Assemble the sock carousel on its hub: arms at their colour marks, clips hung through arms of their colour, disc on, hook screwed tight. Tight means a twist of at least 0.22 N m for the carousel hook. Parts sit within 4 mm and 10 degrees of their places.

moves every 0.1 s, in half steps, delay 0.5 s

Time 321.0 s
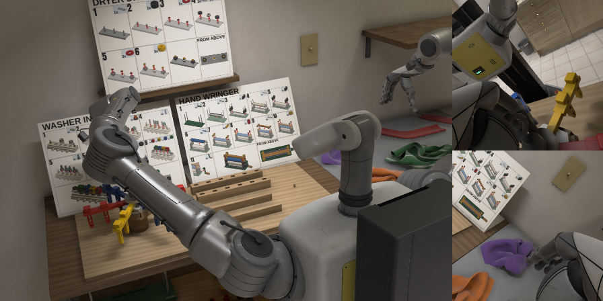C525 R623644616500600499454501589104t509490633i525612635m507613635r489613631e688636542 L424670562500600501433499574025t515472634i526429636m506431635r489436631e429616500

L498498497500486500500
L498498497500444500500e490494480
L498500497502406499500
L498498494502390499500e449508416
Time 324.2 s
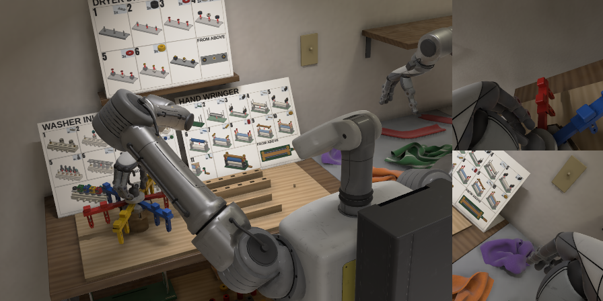C525 R623644616500600499454501589104t509490633i525612635m507613635r489613631e687636542 L423669561501600502564498576042t514479634i525420636m506420635r489420631e442595496

Lt501489496i499509497m500503498
Lt502481493i498516495m500507497
Lt502478493i498516495m500508498
L500498497500528500500t502478493m500507498
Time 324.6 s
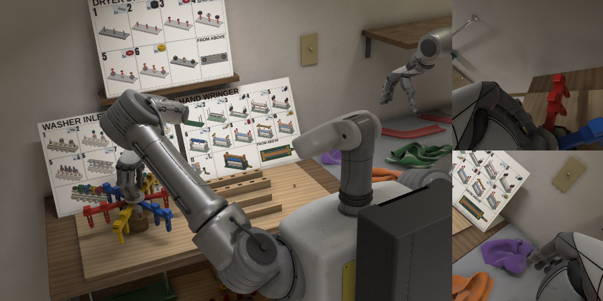C525 R623644616500600499454501589104t509490633i525612635m507613635r489613631e688636542 L423669561501600501550499586024t515470634i525429636m506430635r489431632e443596500

L498498497500574500500t502477492i498516495m500507497e485482458
L499498496503602500500t502478492
L499498496503610500500t502475491i497518494m500508497
L498498497500612500500t503472490i497519494m499509497e450500410
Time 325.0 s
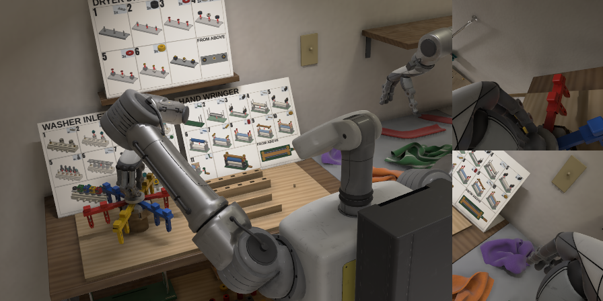C525 R623644616500600499454501589104t509490633i525612635m507613635r489613631e688636542 L424670561500600500551499586022t516468634i525429636m507431635r489436632e444596500

L498498497500612500500t503472490
L499498498502612499500t503472489e441524396
L498500497502612499500t503472489i497519493
L498500497502612499500t502472489e445544398
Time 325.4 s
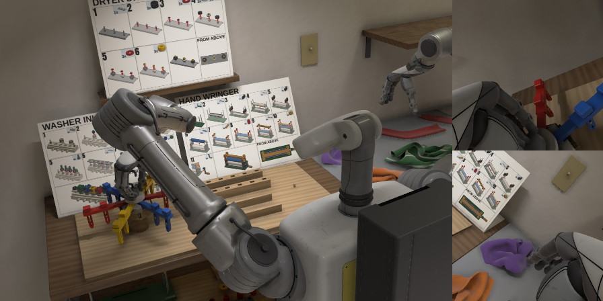C525 R623644616499600499454501589104t509490633i525612635m507613635r489613631e688636542 L423670561500600500583500555021t516468634i526430636m507431635r489436631e440593492

L498500497503614498500t502472489
L499500498503610498500t502472489
L499498498502602499500t502472489e479532448
L500498500500596497500t502472489
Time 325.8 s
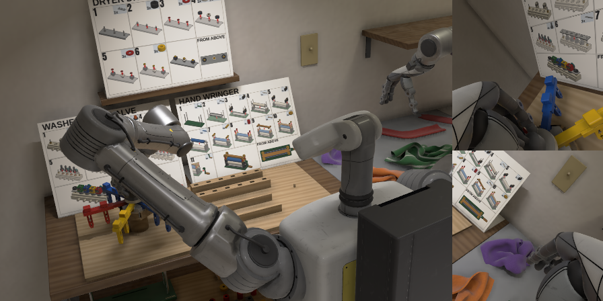C525 R623644616499600499454501589104t509490633i525612635m507613635r489613631e687636542 L423670561500600499597500475021t516468634i525430636m506432635r489436631e428595471

L500500500500592497500t502473489e479536493
L500500500502590499500t502472489e470556511
L497500500499596498500t502472490m501508497e468570533
L500500500499602498500t502472490
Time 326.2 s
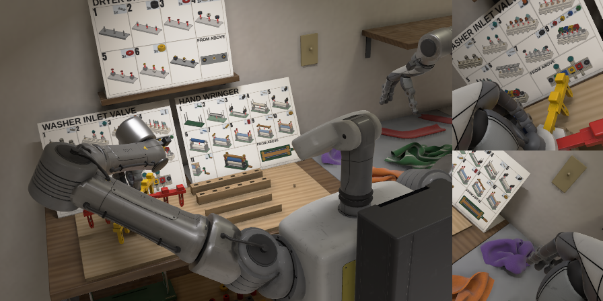C525 R623644616500600499454501589104t509490633i525612635m507613635r489613631e687636542 L423670561499600499547500412021t516467634i524430636m505432635r489436631e418605452

L503500500499608498500t502472490
L504500499499612498500t502471489
L504500499497614500500t501471489
L503500500497614500500t501471489e519528625
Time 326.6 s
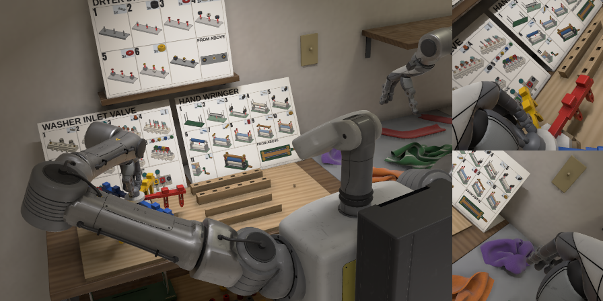C525 R623644616500600499454501589104t509490633i525612635m507613635r489613631e688636542 L423670562498600500479499402021t516468634i524430635m505432635r489436631e414613449

L503500500496614501500t501471489
L504500499496612501500t501471489e542514622
L503500498497600502500t501471489
L504502499497582502500t501471489i498518494e551474577
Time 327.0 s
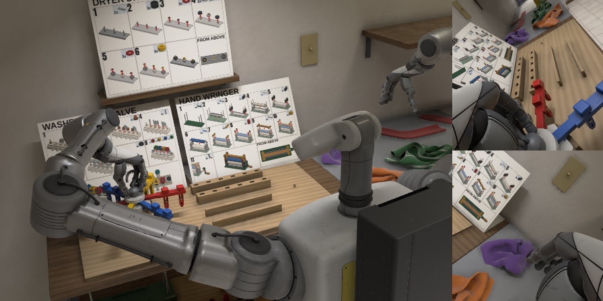C525 R623644616500600499454501589104t509490633i525612635m507613635r489613631e687636542 L423670562498600501416499446021t516468634i525430635m506432635r489436631e411623464

L503502498495572504500t501471489e569430568
L503500498497556505500t500483495i499510497m500504498e568426554
L502500496498528504500t500498500i500501500m500501500
L500500497498508501500t500501500i499499500m500499500r500499500
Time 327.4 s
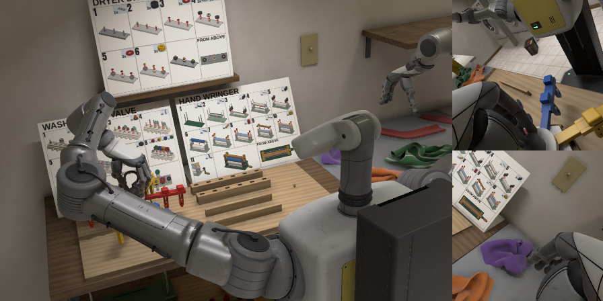C525 R623644616500600499454501589104t509490633i525612635m507613635r489613631e688636542 L423670562500600503403499526021t515468634i525431635m506432635r489436631e416628487

Li499499500
Lt500500499i499499500m500498500r500498500
L500498497i500499500r500498500
Lt499503500i500496500m500495500r500495500
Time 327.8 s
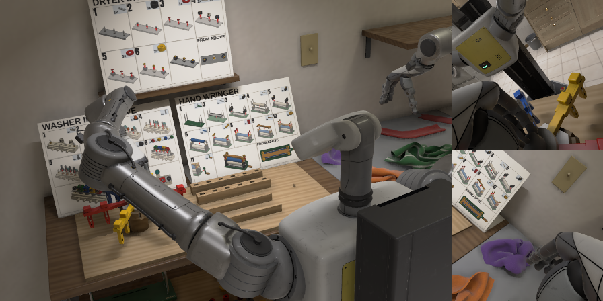C525 R623644616500600499454501589104t509490633i525612635m507613635r489613631e687636542 L423670562500600502430499572021t515469634i525431635m506432635r489436631e427618499

Lt499507500i500491499m500492500r500490500
Lt499508500m500492500r500490500
Lt499505500i500496500r500491500
Lt500501500
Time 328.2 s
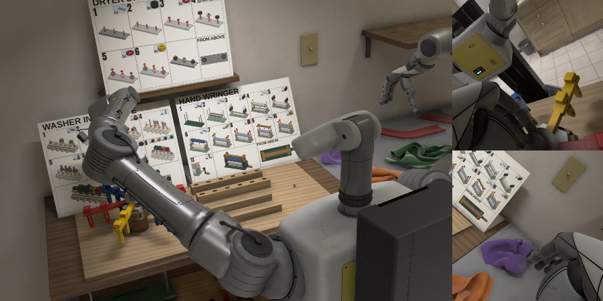C525 R623644616500600499454501589104t509490633i525612635m507613635r489613631e688636542 L424670562501600501433499574025t515471634i525428636m506431635r489435631e429617500

L498498494
Li500501500
hold
hold
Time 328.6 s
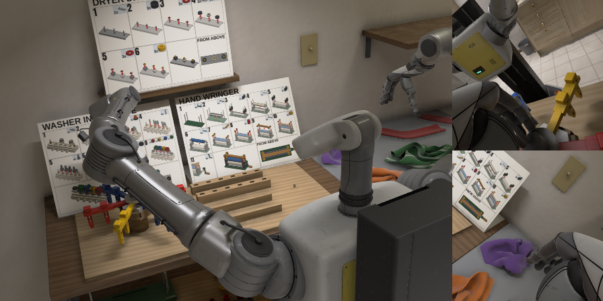C525 R623644616500600499454501589104t509490633i525612635m507613635r489613631e688636542 L424670562500600501433499574040t514477634i525420635m506423635r489425632e429616501

L500500497500454500500e493494485
L500500497500408500500
L496498495502388499500e453504420
L495498494502386499500e437524397
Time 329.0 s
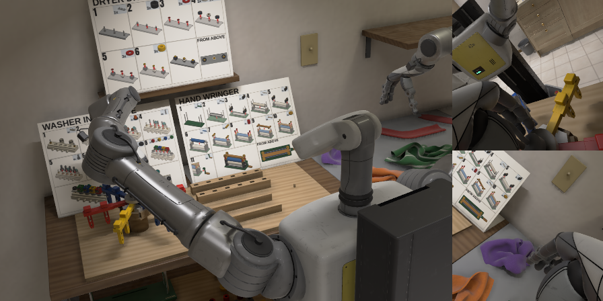C525 R623644616500600499454501589104t509490633i525612635m507613635r489613631e688636542 L423670562500600501433499574042t514478634i525420635m506421635r489420632e428616500

L498498494502386499500e443524385
L499496496503388498500
L502496496504388499500
L502496496504388499500e497466396
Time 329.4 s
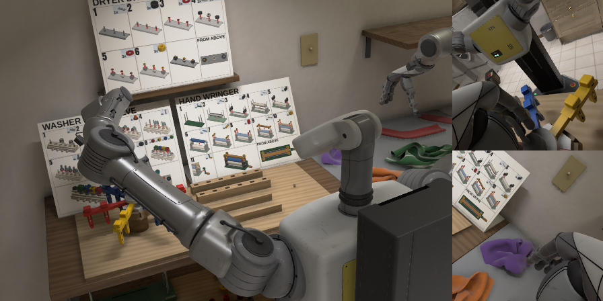C525 R623644616499600499454501589104t509490633i525612635m507613635r489613631e688636542 L424670562499600501412499548042t514478634i525420635m506421635r489420632e426615495

L501498494504392499500
L499498496504398499500e518454432
L500498497504408499500
L503496498504414502500
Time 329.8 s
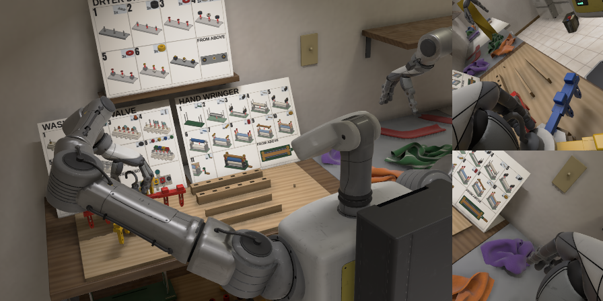C525 R623644616500600499454501589104t509490633i525612635m507613635r489613631e687636542 L423670562498600499405498468042t514478634i525420635m506421635r489420632e415617472

L505498496503416500500
L505498496503414500500e506492498
L503498498503412500500e488518514
L500500500502406503500
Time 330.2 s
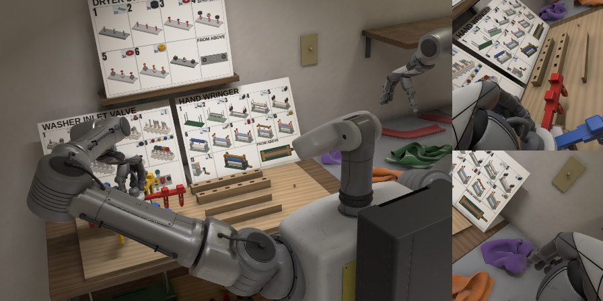C525 R623644616500600499454501589104t509490633i525612635m507613635r489613631e688636542 L422670562499600498458498409042t514478634i525420635m506421635r489420632e416609454

L500500500501396502500
L502498499501390502500
L503496498500388503500e551456600
L503496498500388503500
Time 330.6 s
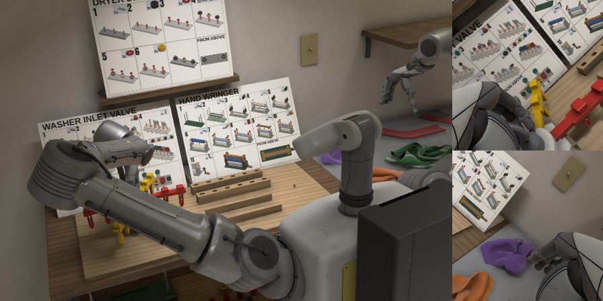C525 R623644616500600499454501589104t509490633i525612635m507613635r489613631e687636542 L423670561500600498520498402042t514478634i525420635m506421635r489420632e420602450

L500496497498386501500e566468613
L500498497497388500500
L500498497497388502500
L500498497497386502500e555506602
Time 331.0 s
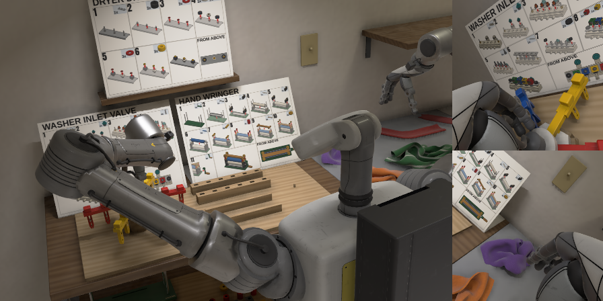C525 R623644616500600499454501589104t509490633i525612635m507613635r489613631e687636542 L423670561501600500582499443042t514478634i525420635m506421635r489420632e423599461

L500498500497388500500e555512596
L502500499497414500500t500497500i500503500m500503500r500504500
L502500499497458500500t501494500i500506500m500506500r500507500
Lt501491500i500509500m500509500r500510500
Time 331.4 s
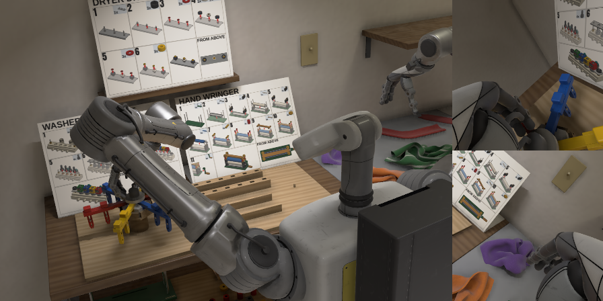C525 R623644616500600499454501589104t509490633i525612635m507613635r489613631e687636542 L423670561502600502598498522042t514478634i525420635m506421635r489420632e435592482

L499498496500498500500t502490500i500510500m500510500r500511500
Lt501491501i500510500r500506500
Lt499504500i500499500m500505500r500505500
Lt500495498i499504498m500501499r500503500
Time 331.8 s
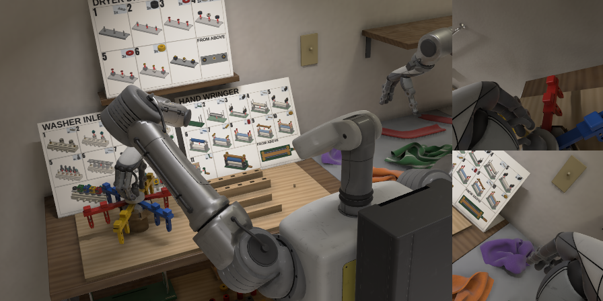C525 R623644616500600499454501589104t509490633i525612635m507613635r489613631e687636542 L423670561500600501555499584040t514478634i525421635m506421635r489421632e445594499

Lt502482494i499511496m500504498
Lt503471490i498516495m500506497
Lt502478493i498513496m500505498
Lt502479494i498514496m500506498
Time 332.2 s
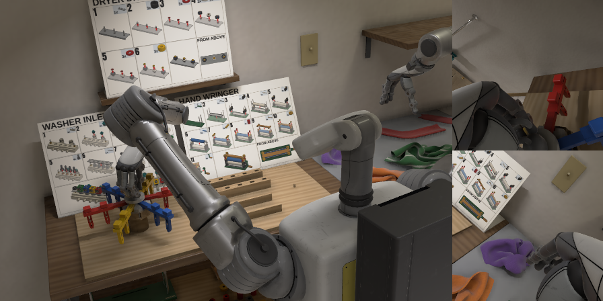C525 R623644616500600499454501589104t509490633i525612635m507613635r489613631e688636542 L423669561500600501550499587023t515470635i525430636m506432635r489433632e446595500

L499498496500508500500t502478494
L499498496500546500500t502477493i498515496
L499498496500588500500t502477492i498515495e479478448
L499498496500608500500t502476491i498517494m499507497
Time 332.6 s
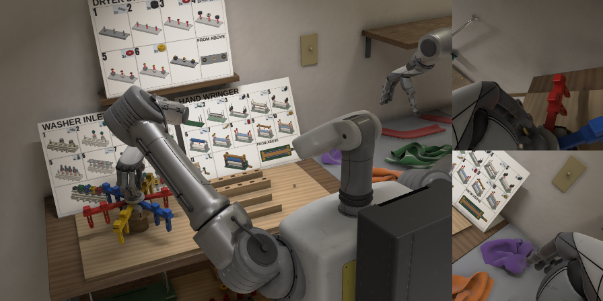C525 R623644616500600499454501589104t509490633i525612635m507613635r489613631e688636542 L423670561500600501550499586021t515469633i525430635m507433635r489436632e446595500

L498498497502612499500t502473490i498519494m499508497e438506411
L499498498502614499500t503471489i498519493
L498498497502614499500t503472489
L499498498502612499500t502472489
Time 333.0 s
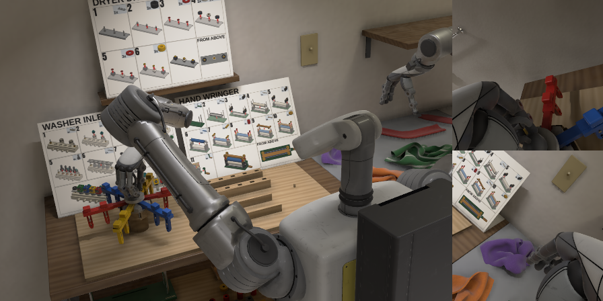C525 R623644616499600499454501589104t509490633i525612635m507613635r489613631e687636542 L423670561500600500569500573021t515468634i525430636m507433635r489436632e445594498

L500498500502612499500t502472489
L500498500503614498500t502472490i497520493e451546402
L500500497503612498500t502473490
L500500497502606499500t502473490
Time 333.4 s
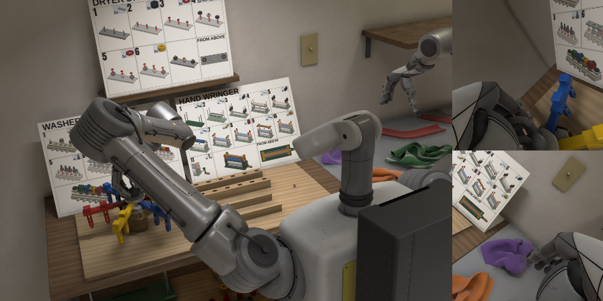C525 R623644616499600499454501589104t509490633i525612635m507613635r489613631e687636542 L423670561500600499600500498020t516468634i526430636m506433635r489436632e433593480

L500500500502600499500t502473490i496520493
L501500502500596497500t502473490
L502500499500592497500t502472490e480540500
L500500497500592500500t502472490m501507497e471560518
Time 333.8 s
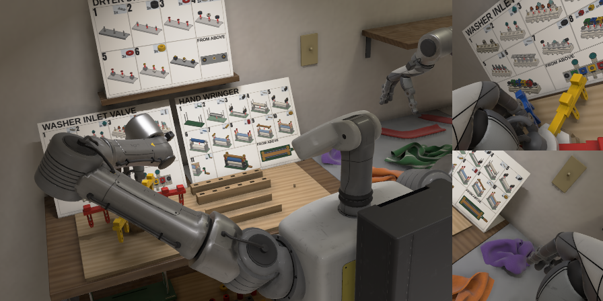C525 R623644616500600499454501589104t509490633i525612635m507613635r489613631e687636542 L422669561499600498565499424020t516467634i526430636m506433635r489436632e421601459

L500500497500598500500t502472490e468570540
L502500496499604498500t502472490
L503500498499610498500t502472490
L504500499499612498500t502473490
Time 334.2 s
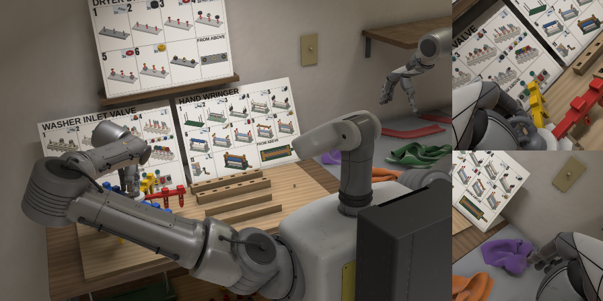C525 R623644616500600499454501589104t509490633i525612635m507613635r489613631e688636542 L422670562499600499497499400020t516468634i525430636m505434635r489436632e416609449

L504500499498614501500t502472489e514526619
L503500498498614501500t502472489
L503500498497614502500t501472490
L502500496497608502500t501472490e541514613
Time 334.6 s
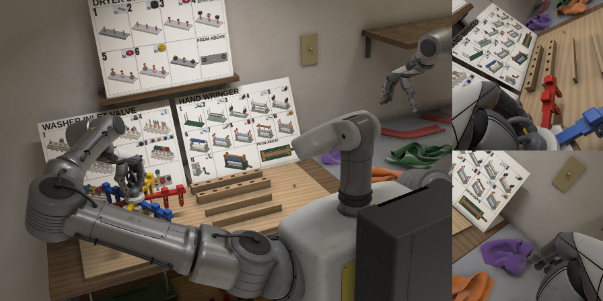C525 R623644616500600499454501589104t509490633i525612635m507613635r489613631e688636542 L422670562499600500431499428020t516468634i525430636m506433635r489436632e411621456

L501500494495592504500t501472490e545492589
L502500496497578505500t501472489e558446571
L501500494498568504500t501476492i498517495m500506498e574414562
L499498493498544504500t500489497i499507498m500502499e558436541
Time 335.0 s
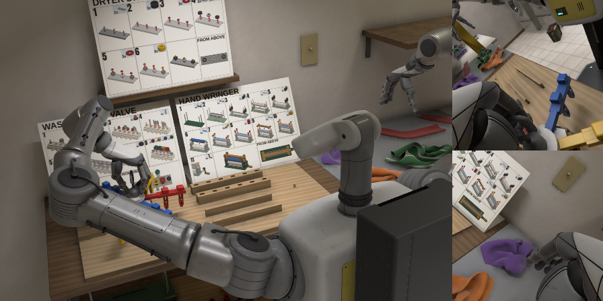C525 R623644616500600499454501589104t509490633i525612635m507613635r489613631e688636542 L423670562500600503400500503020t516468634i525430636m506433635r489436632e413627478

L498498494498518504500t500499500i500499500m500499500
L496498495t500499500m500499500r500499500
Lt500499499i500498500m500498500r500498500
Lt500499499m500498500r500498500
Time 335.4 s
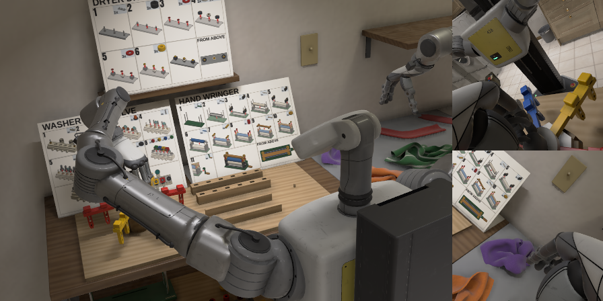C525 R623644616500600499454501589104t509490633i525612635m507613635r489613631e688636542 L424670562501600502423500564020t515469634i525431635m506434635r489436632e422625496

Lt500501499i500497500m500497500r500497500
L496498495500500503500t499504500i500494500m500492500r500493500
Lt499508500i500492500m500490500r500491500
L499498496t499506500m500492500r500490500
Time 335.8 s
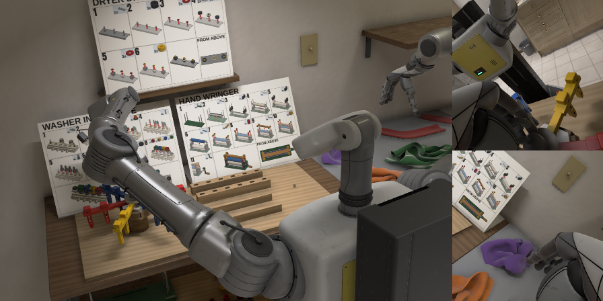C525 R623644616500600499454501589104t509490633i525612635m507613635r489613631e687636542 L424670562501600501433500574024t515471634i525429636m506433635r489436632e429616500

Lr500491500
L500498497500480500500r500495500
L499498496500438500500e487492474
L496498495502406499500t500500501
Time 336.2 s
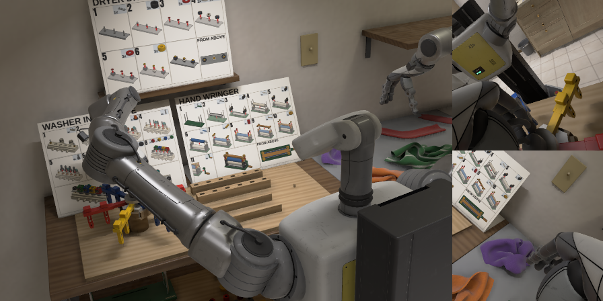C525 R623644616500600499454501589104t509490633i525612635m507613635r489613631e688636542 L423670562500600501433499574033t515474634i525424636m506426635r489430632e429616500

L498498497502394499500e453506417
L498500497502390499500t500499500e440526397
L499498496503392498500e445524388
L499496496504392499500
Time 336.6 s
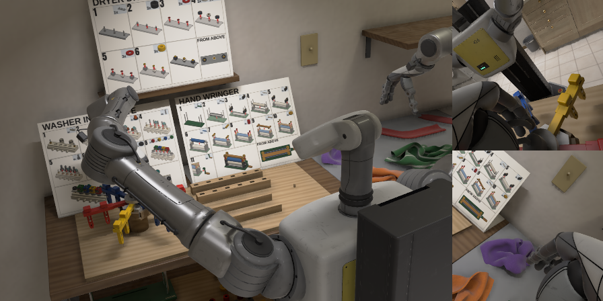C525 R623644616499600499454501589104t509490633i525612635m507613635r489613631e688636542 L424670562499600501425499566042t514479634i525420636m506421635r489420632e428616499

L502494496504392499500
L502496496504394499500e499466402
L502496496504394499500
L500498497504400499500e519454434
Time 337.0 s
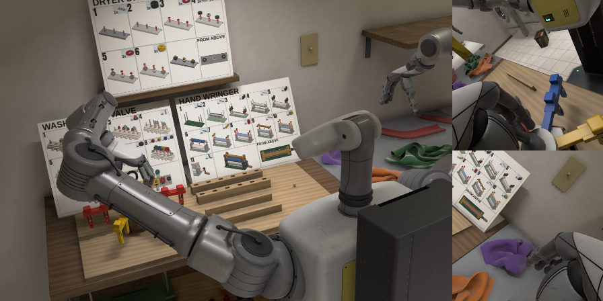C525 R623644616499600499454501589104t509490633i525612635m507613635r489613631e688636542 L423670562498600499400498493042t514478634i525420636m506421635r489420632e419616483

L500498497504408499500
L502496496503414500500
L505498496503420500500e519470485
L503498498504422502500e502498496
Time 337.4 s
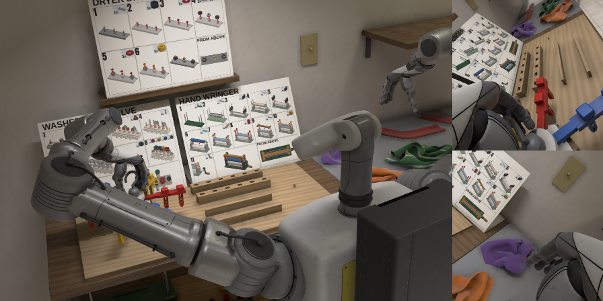C525 R623644616500600499454501589104t509490633i525612635m507613635r489613631e688636542 L423670562498600498435498424042t514478634i525420635m506421635r489420632e415613461

L502500499502418503500e490516513
L499500498501408502500e493512536
L502498499501398502500
L502496499501394502500
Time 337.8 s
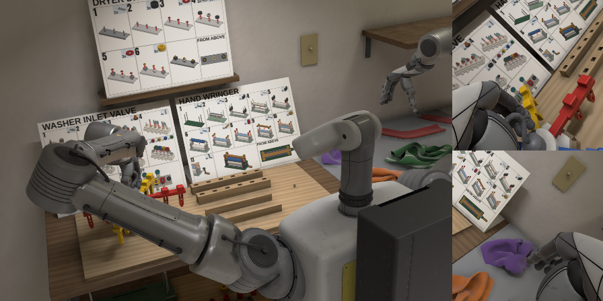C525 R623644616500600499454501589104t509490633i525612635m507613635r489613631e687636542 L422669561500600498497498400042t514478634i525420635m506421635r489420632e420603450

L502496499501392502500
L502498499498392501500
L502498499498392501500e558468610
L502498499497392502500
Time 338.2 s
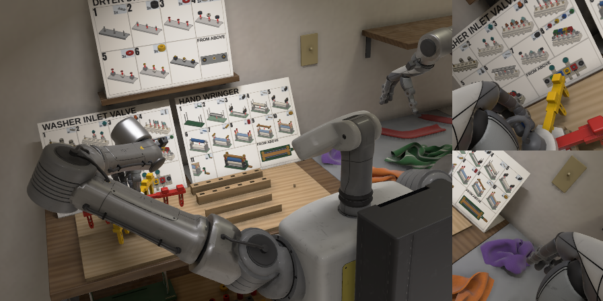C525 R623644616500600499454501589104t509490633i525612635m507613635r489613631e687636542 L422670561501600499558499419042t514478634i525420635m506421635r489420632e419604452

L503496498497392502500
L502498496497392500500e559494598
L502500496497392500500
L503498498498394501500e546516584
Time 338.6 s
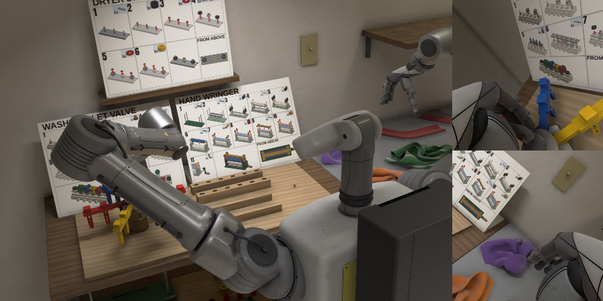C525 R623644616500600499454501589104t509490633i525612635m507613635r489613631e687636542 L423670561502600501599498485042t514478634i525420635m506421635r489420632e426598470

L502498499498400501500t500499500i500502500m500501500r500502500
L502498499497438500500t501495500i500506500m500504500r500506500
L500500497497478500500t501492500i500509500m500508500r500509500
Lt502490501i500510500m500510501r500510500
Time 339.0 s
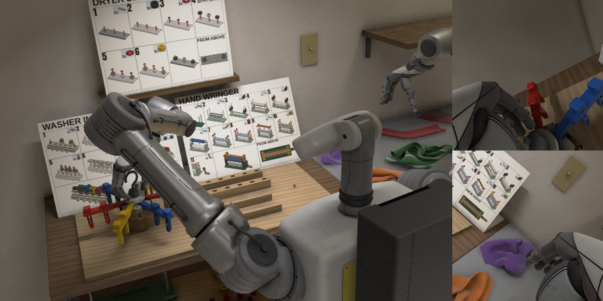C525 R623644616500600499454501589104t509490633i525612635m507613635r489613631e687636542 L423669561501600502579498561042t514478634i525420635m506421635r489420632e438594489

L498498497t502490501i500507500m500510501r500506500
L499498498t500502500i500501500m500504500r500506500
Lm500502499
Lt502485496i499509497m500504498r500505500
